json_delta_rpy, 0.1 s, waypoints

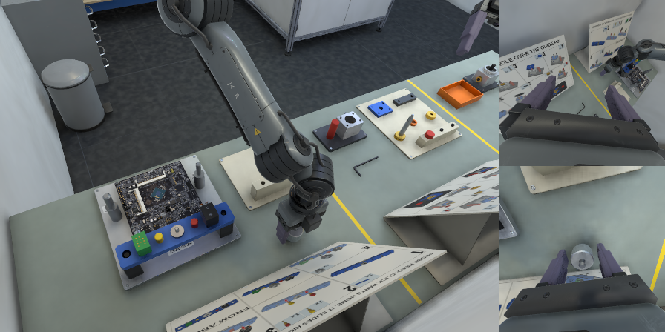R 438 -259 883, 0 0 -100, 18 98 0, 56. L 495 107 1239, 32 -68 -66, -84 -53 14, 94. Base. Camera 618 -595 1563, -45 43 -79, 62 78 7

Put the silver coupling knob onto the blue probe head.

{"right": {"position": {"x": 0.2, "y": 0.2, "z": -0.3}, "rotation": {"roll": 0.3, "pitch": 0.0, "yaw": 0.4}}, "left": {"position": {"x": 0.0, "y": -0.2, "z": 0.3}}, "base": {"forward": 0.1, "left": 0.0, "turn_left": 0.0}}
